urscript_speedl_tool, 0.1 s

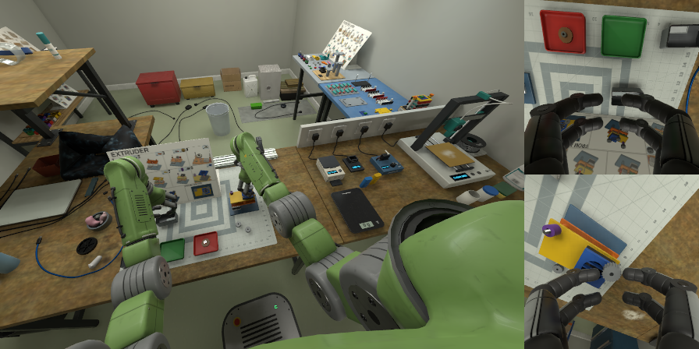R -40 680 465, 11 99 -9, 66 0 75, 28, tips 19 -22 130, 18 22 131, -18 22 131, -18 -22 130. L -387 650 337, 3 100 1, -96 4 -27, 22, tips 18 19 131, 18 -19 131, -18 -19 131, -18 19 131. Base. Camera 789, 0 78 63, 100 0 0

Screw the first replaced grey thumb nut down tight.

speedl(in_tool([-0.001, 0.003, 0.000, 0.00, -0.01, 0.02]), a=5) # right
rq_move(218) # right
set_thumb([0.000, 0.010, 0.000]) # right
set_index([0.000, -0.013, 0.000]) # right
set_middle([0.000, -0.012, 0.000]) # right
set_ring([0.000, 0.015, 0.000]) # right
speedl(in_tool([0.000, 0.000, 0.000, 0.00, 0.00, 0.00]), a=5) # left
rq_move(210) # left
set_thumb([0.000, 0.000, 0.000]) # left
set_index([0.000, 0.000, 0.000]) # left
set_middle([0.000, 0.000, 0.000]) # left
set_ring([0.000, 0.000, 0.000]) # left
set_base([0.000, 0.000, 0.00])
